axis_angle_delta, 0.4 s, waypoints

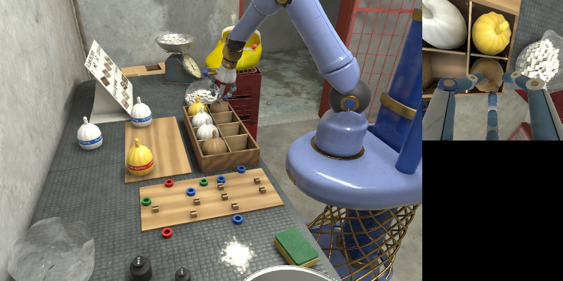R 337 -435 119, 19 -22 -96, -36 -92 14, 41, tips 0 -28 147, 24 14 146, -25 14 147. Base. Camera 618 690 632, -18 -83 -53, -98 22 -1

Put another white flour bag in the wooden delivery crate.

position: -0.1 0.1 0.4; gripper: 4.0; thumb: 0.0 0.0 0.0; index: 0.0 0.0 0.0; middle: 0.0 0.0 0.0
base: 0.0 0.0 0.0
